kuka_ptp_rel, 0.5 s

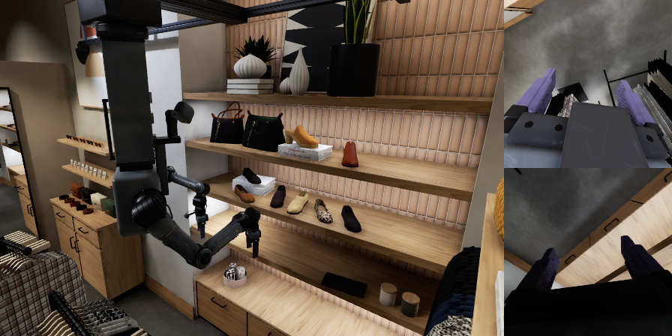R joints 29 -11 -29 77 16 -109 16, 534 2 267, 0 0 -100, 0 100 0, 94. L joints 40 71 -62 124 -81 -23 137, 314 341 242, 0 0 -100, 0 -100 0, 94. Torso joints 771. Base. Camera 72 -1350 1131, 31 91 -27, 95 -32 0

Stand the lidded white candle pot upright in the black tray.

R: PTP_REL {A1 -0.04, A2 -0.07, A3 -0.03, A4 -0.02, A5 0.03, A6 0.03, A7 0.04}
L: PTP_REL {A1 -0.03, A2 0.14, A3 0.01, A4 0.04, A5 0.03, A6 0.04, A7 -0.07}
SET_base({forward 87.1, left -127.2, turn_left 10.14})
